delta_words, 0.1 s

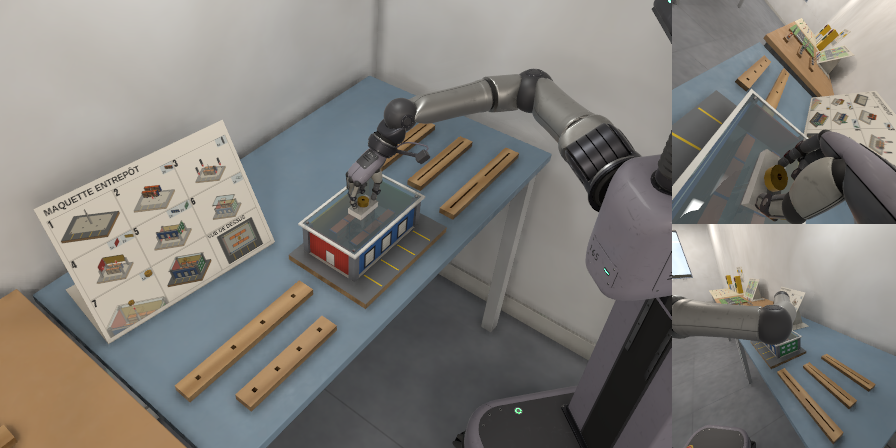R 53 942 1057, 1 100 0, -84 1 -54, 22, tips 13 15 105, 12 64 106, 5 36 62, -8 34 55. Base. Camera 1809, -1 69 72, 100 1 0

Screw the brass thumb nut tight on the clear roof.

R away 1 ccw 34 tipleft 1 open 1t500500500i500499499m500500500r500500500 B500500500
